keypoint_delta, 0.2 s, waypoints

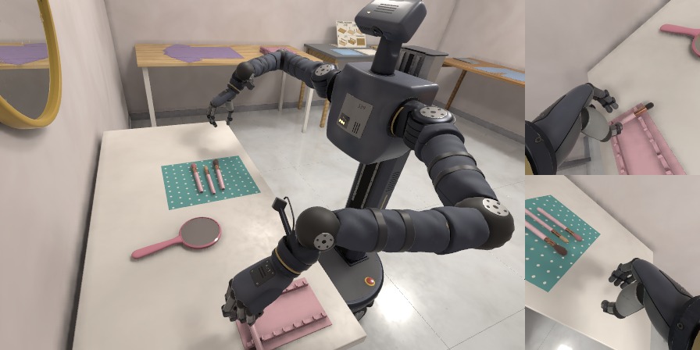R -132 482 1047, 2 100 -5, -91 0 -41, 39, tips 15 20 125, 21 74 125, 4 74 126, -12 75 122, -27 77 109. L 12 516 291, 0 100 0, 92 0 38, 28, tips 15 -26 124, 24 -68 126, 6 -68 125, -10 -40 66, -22 -39 59. Base. Camera 1382, 4 57 82, 100 -8 0

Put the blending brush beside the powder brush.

R500500500504500502496500498t499500500i500500500r500500500l500500500 L501511501t500500500i500499500m500501500r500500500l500500500 B500500500
